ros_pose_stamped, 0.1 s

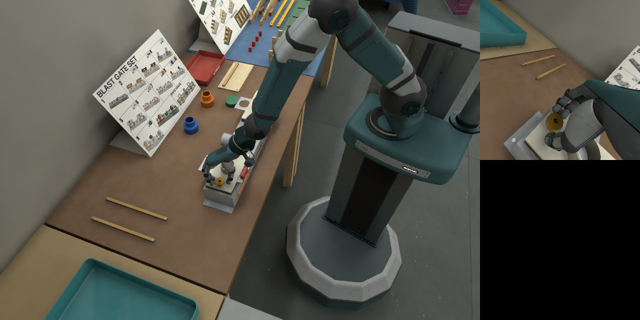R 420 -361 922, 18 9 -98, 46 -89 0, 35, tips 12 21 124, 25 71 125, 4 72 125. Base. Camera 865 101 1801, -48 -41 -78, -60 80 -4
pose: {position: {x: 0.4204, y: -0.3610, z: 0.9223}, orientation: {x: -0.967, y: -0.234, z: -0.097, w: 0.025}}
gripper: {position: 0.0353}
thumb: {thumb_x: 0.0123, thumb_y: 0.0210, thumb_z: 0.1238}
index: {index_x: 0.0253, index_y: 0.0708, index_z: 0.1249}
middle: {middle_x: 0.0044, middle_y: 0.0719, middle_z: 0.1248}
base: {forward: 0.0000, left: 0.0000, turn_left: 0.000}

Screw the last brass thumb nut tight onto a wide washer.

pose: {position: {x: 0.4218, y: -0.3601, z: 0.9219}, orientation: {x: -0.953, y: -0.300, z: -0.052, w: 0.013}}
gripper: {position: 0.0415}
thumb: {thumb_x: 0.0144, thumb_y: 0.0191, thumb_z: 0.1236}
index: {index_x: 0.0242, index_y: 0.0732, index_z: 0.1255}
middle: {middle_x: 0.0065, middle_y: 0.0793, middle_z: 0.1253}
